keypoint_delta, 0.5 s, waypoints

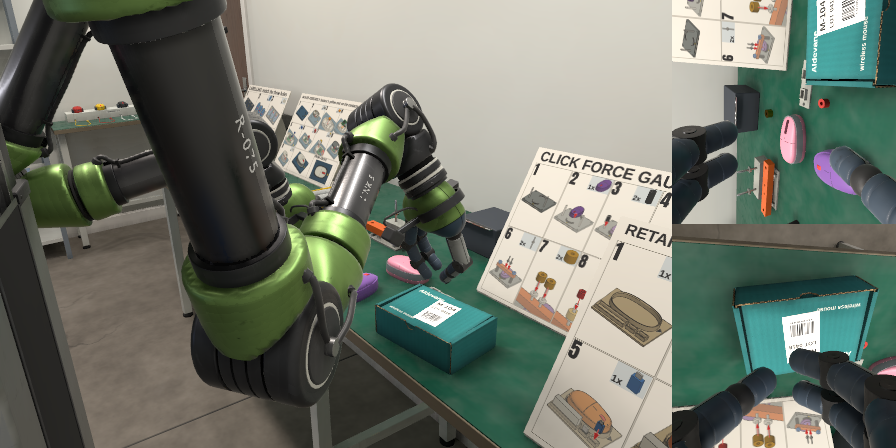R 132 340 704, 13 94 32, -66 -16 73, 9, tips 0 -14 145, 12 12 147, -12 12 146. L 1 326 822, 74 53 42, -46 85 -26, 59, tips 0 39 146, 12 -38 147, -12 -37 147. Base. Camera 505, -2 35 94, 100 5 0

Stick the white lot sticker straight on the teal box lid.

R495483464510495511507491519t500500500i500500500m500501500 L500500500498504499502497502t500500500i500499500m500499500 B500500500
